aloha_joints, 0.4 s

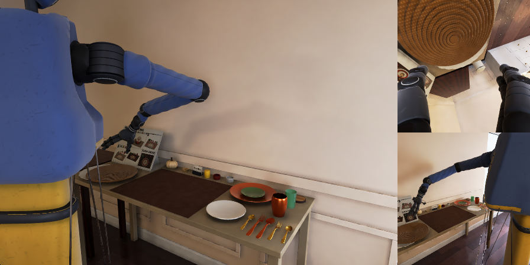R joints 74 42 -98 95 -34 4 11, 831 -51 186, 20 64 -74, -65 65 39, 152, tips 0 -92 177, 15 90 178, -15 90 178. Torso joints 868. Base. Camera -981 -546 676, 98 -3 -21, -3 -100 0
[1.299, 0.738, -1.705, 1.662, -0.597, 0.063, 0.188, 1.00, 0.000, -0.092, 0.177, 0.015, 0.090, 0.178, -0.015, 0.090, 0.178, 0.868, 0.000, 0.000, 0.000]

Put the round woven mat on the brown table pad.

[1.357, 0.641, -1.809, 1.629, -0.588, 0.002, 0.204, 1.00, 0.000, -0.092, 0.177, 0.015, 0.090, 0.178, -0.015, 0.090, 0.178, 0.868, 0.000, 0.000, 0.000]
